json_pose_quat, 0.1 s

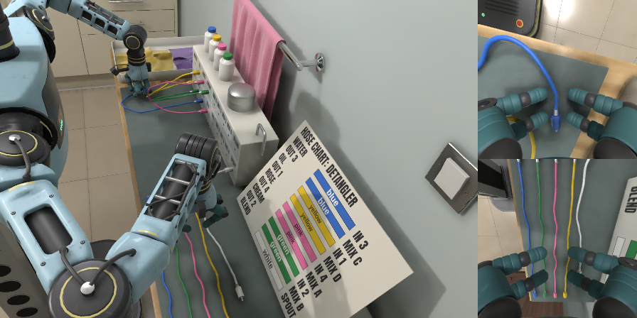R 362 -261 907, 0 0 -100, 100 0 0, 24, tips 19 -20 109, 19 20 109, -19 20 109, -19 -20 109. L 338 431 789, -4 -1 -100, -20 98 0, 24, tips 19 20 109, 19 -20 109, -19 -20 109, -19 19 109. Base. Camera 224 -723 1590, 31 65 -69, 93 -34 10
{"right": {"position": [0.362, -0.261, 0.907], "rotation": [0.001, 0.707, 0.707, 0.000], "gripper": 0.024, "thumb": [0.019, -0.020, 0.109], "index": [0.019, 0.020, 0.109], "middle": [-0.019, 0.020, 0.109], "ring": [-0.019, -0.020, 0.109]}, "left": {"position": [0.338, 0.431, 0.789], "rotation": [0.021, 0.099, -0.995, 0.003], "gripper": 0.024, "thumb": [0.019, 0.020, 0.109], "index": [0.019, -0.020, 0.109], "middle": [-0.019, -0.020, 0.109], "ring": [-0.019, 0.019, 0.109]}, "base": [0.000, 0.000, 0.000]}

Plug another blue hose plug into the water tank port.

{"right": {"index": [0.019, 0.021, 0.109], "middle": [-0.019, 0.021, 0.109], "ring": [-0.019, -0.021, 0.109]}, "left": {"position": [0.338, 0.431, 0.786], "index": [0.019, -0.021, 0.109], "ring": [-0.019, 0.019, 0.110]}}
